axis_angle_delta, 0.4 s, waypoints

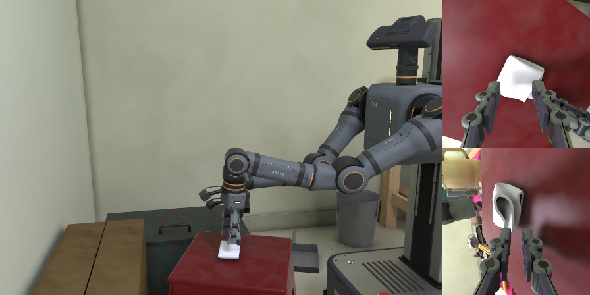R 619 27 462, 14 83 -54, -9 -54 -84, 13. L 657 97 508, 9 -9 -99, 16 -98 10, 40. Camera 849 1176 1007, -16 -97 -21, -99 16 -2

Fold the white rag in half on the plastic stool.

right position: 0.3 1.6 -0.3; rotation: 0.10 -0.99 0.08 0.1; gripper: 0.9
left position: -0.3 0.9 -0.4; rotation: -0.57 0.39 0.72 8.4; gripper: 5.2
